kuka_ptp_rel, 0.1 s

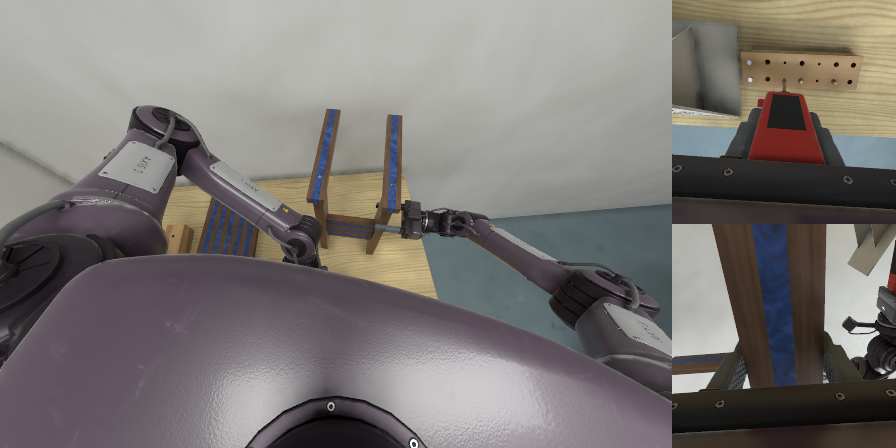R joints 44 34 -84 60 -25 68 25, 457 -33 280, -12 99 1, -99 -12 0, 64. L joints 72 32 -125 124 -58 -37 15, 215 120 209, 0 0 -100, 32 -95 0, 42. Torso joints 923. Base. Camera 116 16 892, 42 11 -90, 25 -97 0

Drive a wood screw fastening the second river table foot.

R: PTP_REL {A1 0.01, A2 -0.03, A3 -0.01, A4 -0.05, A5 0.00, A6 0.02, A7 0.01}
R: GRIP(53.8)
L: PTP_REL {A1 -0.29, A2 -0.06, A3 -0.13, A4 -0.45, A5 0.43, A6 -0.10, A7 -0.47}
L: GRIP(31.8)
